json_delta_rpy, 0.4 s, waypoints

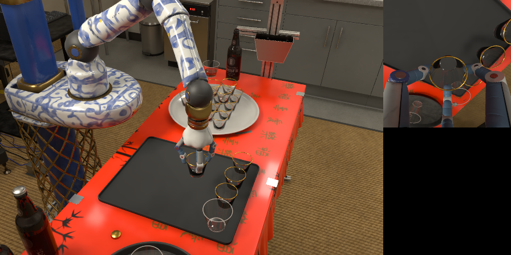R 535 -134 141, -1 0 -100, 100 -1 -1, 57, tips 0 -39 146, 36 23 146, -23 14 145. Base. Camera 822 -900 865, -30 75 -58, 93 38 1

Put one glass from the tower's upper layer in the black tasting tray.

{"arm": {"position": {"x": 13.2, "y": -85.9, "z": -51.9}, "rotation": {"roll": -0.2, "pitch": -0.4, "yaw": 0.0}, "grip": 0.30, "thumb": {"thumb_x": 0.0, "thumb_y": 8.7, "thumb_z": -1.9}, "index": {"index_x": -11.5, "index_y": -8.3, "index_z": -2.8}, "middle": {"middle_x": 7.0, "middle_y": -2.6, "middle_z": -2.2}}, "base": {"forward": 0.1, "left": -0.1, "turn_left": 0.0}}
